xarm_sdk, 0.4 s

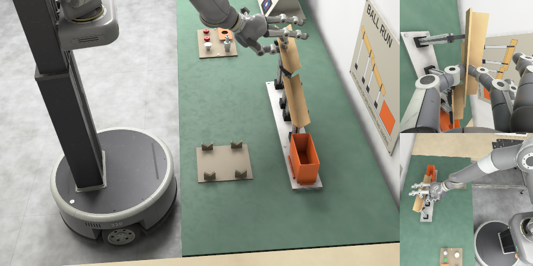R 687 -304 233, 80 2 -60, 59 -25 77, 0, tips 0 -12 175, 30 94 176, 0 8 178, -30 94 176. Camera 234 -1493 1068, 10 71 -70, 98 -18 -5
arm.set_servo_cartesian([687.1, -303.7, 233.4, 128.2, -12.3, 82.0])
arm.set_gripper_position(0)
arm.move_thumb(0.0, -11.7, 175.4)
arm.move_index(30.3, 94.2, 175.9)
arm.move_middle(0.0, 7.7, 177.9)
arm.move_ring(-30.3, 94.1, 176.4)

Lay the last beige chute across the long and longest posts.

arm.set_servo_cartesian([687.7, -302.2, 227.6, 128.0, -12.8, 82.4])
arm.move_thumb(0.0, 8.8, 164.8)
arm.move_index(30.3, 95.1, 175.7)
arm.move_middle(0.0, -25.7, 158.1)
arm.move_ring(-30.3, 94.1, 176.8)
